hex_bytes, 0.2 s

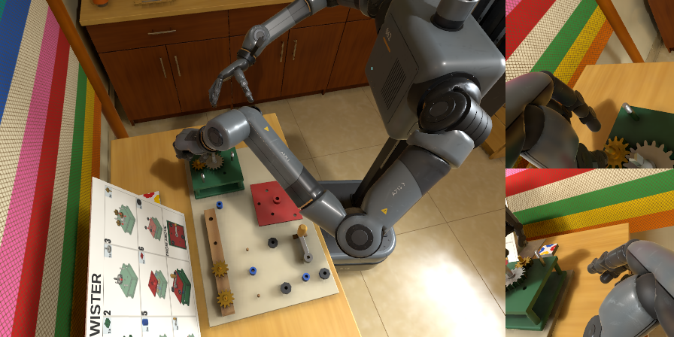R -50 712 728, 13 60 -79, -99 3 -14, 96, tips 17 -13 122, 29 106 123, 6 107 125, -18 107 121. L -142 694 496, -5 100 4, 90 6 -42, 10, tips 17 -28 123, 25 -65 125, 6 -43 74, -13 -40 67. Base. Camera 827, 2 84 55, 100 -2 0

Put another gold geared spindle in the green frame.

8008008008008008000008008008008008008008008008008008008007718456E5800800800E51800800800800800800800800800800800800800800800
